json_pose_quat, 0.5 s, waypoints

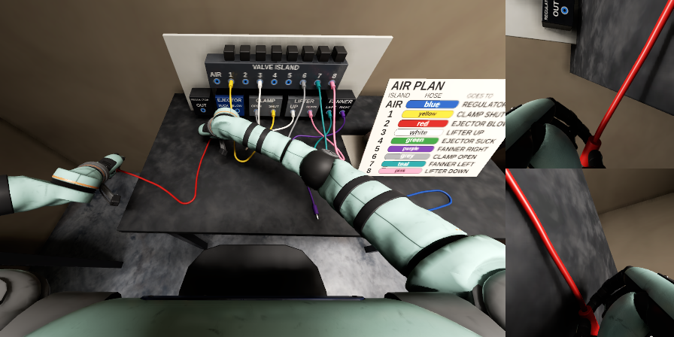R 583 164 15, 46 -7 -89, 26 96 6, 3, tips 15 27 90, 15 48 92, 6 38 53. L 414 457 43, 22 56 -80, -96 27 -8, 3, tips 14 -27 90, 15 -48 91, 6 -38 53. Base. Head 0 52. Camera 123 3 520, 52 0 -85, 0 -100 0
{"right": {"position": [0.583, 0.164, 0.015], "rotation": [0.238, 0.134, 0.962, -0.004], "gripper": 0.003, "thumb": [0.015, 0.027, 0.090], "index": [0.015, 0.048, 0.092], "middle": [0.006, 0.038, 0.053]}, "left": {"position": [0.414, 0.457, 0.043], "rotation": [0.274, -0.583, 0.748, 0.162], "gripper": 0.003, "thumb": [0.014, -0.027, 0.090], "index": [0.015, -0.048, 0.091], "middle": [0.006, -0.038, 0.053]}, "base": [0.000, 0.000, 0.000], "head": [0.001, 0.908]}

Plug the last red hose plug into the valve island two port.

{"right": {"position": [0.584, 0.166, 0.017], "rotation": [0.241, 0.130, 0.962, -0.004], "gripper": 0.000, "thumb": [0.016, 0.035, 0.087], "index": [0.016, 0.040, 0.088]}, "left": {"position": [0.450, 0.422, 0.080], "rotation": [0.374, -0.476, 0.778, 0.171], "gripper": 0.000, "thumb": [0.015, -0.033, 0.087], "index": [0.016, -0.041, 0.088]}}
